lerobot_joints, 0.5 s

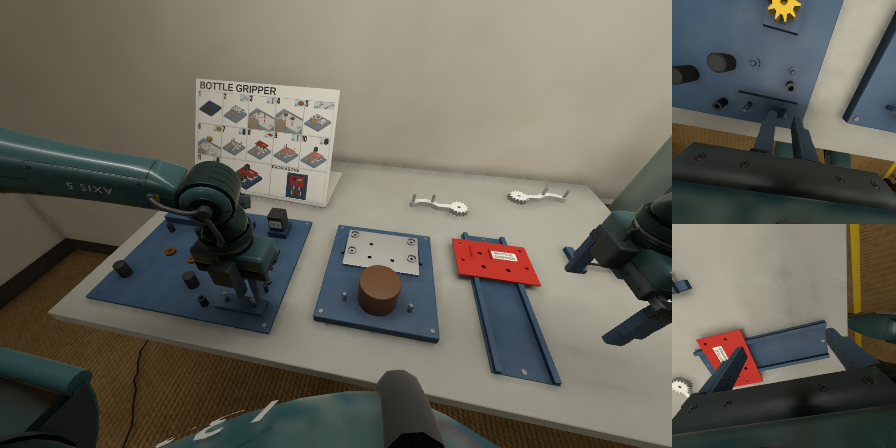R joints 103 69 -100 115 -85 90 -44, 401 -310 937, 0 0 -100, -100 0 0, 110. L joints 114 57 -123 131 -88 72 -109, 336 218 883, 0 -1 -100, 1 -100 1, 22. Torso joints 342. Base. Head 12 42. Camera 111 17 1277, 73 15 -67, 21 -98 0
{"right_j1.pos": 102.6, "right_j2.pos": 68.9, "right_j3.pos": -99.5, "right_j4.pos": 115.2, "right_j5.pos": -85.0, "right_j6.pos": 90.2, "right_j7.pos": -44.0, "right_grip.pos": 100, "left_j1.pos": 114.0, "left_j2.pos": 57.5, "left_j3.pos": -123.0, "left_j4.pos": 131.5, "left_j5.pos": -88.5, "left_j6.pos": 72.1, "left_j7.pos": -109.5, "left_grip.pos": 20, "t1.pos": 342.4, "forward.pos": 0.0, "left.pos": 0.0, "turn_left.pos": 0.0, "pan.pos": 12.0, "tilt.pos": 42.0}

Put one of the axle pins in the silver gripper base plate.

{"right_j1.pos": 102.6, "right_j2.pos": 68.8, "right_j3.pos": -99.5, "right_j4.pos": 115.2, "right_j5.pos": -85.0, "right_j6.pos": 90.2, "right_j7.pos": -43.9, "right_grip.pos": 100, "left_j1.pos": 111.3, "left_j2.pos": 56.8, "left_j3.pos": -124.0, "left_j4.pos": 131.1, "left_j5.pos": -91.6, "left_j6.pos": 70.2, "left_j7.pos": -108.5, "left_grip.pos": 20, "t1.pos": 342.4, "forward.pos": -0.2, "left.pos": 0.2, "turn_left.pos": 0.0, "pan.pos": 12.0, "tilt.pos": 42.0}
